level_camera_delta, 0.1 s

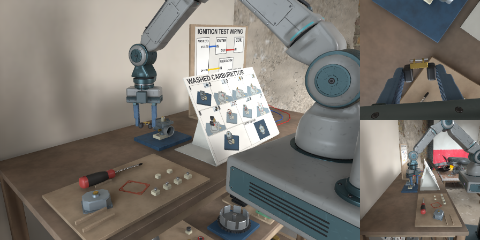R -116 293 917, 0 100 -1, 99 0 -13, 45. Base. Camera 407, 0 30 96, 100 0 0

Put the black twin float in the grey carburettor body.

R509488551500530500496 B500500500
